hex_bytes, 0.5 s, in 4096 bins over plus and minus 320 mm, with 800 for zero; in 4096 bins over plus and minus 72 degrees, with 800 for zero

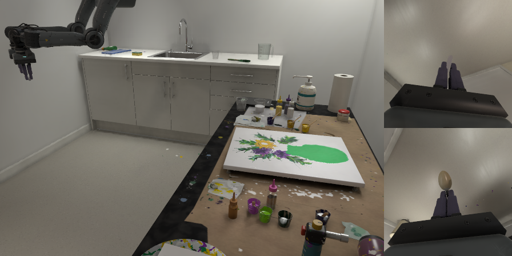R -984 323 1632, 0 100 0, 81 0 59, 7. L -857 322 1458, 0 100 0, -81 0 -59, 10. Base. Camera 617, 0 39 92, 100 0 0

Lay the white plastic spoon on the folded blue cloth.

800800800800800800EEC800800800800800800E9262B47660C
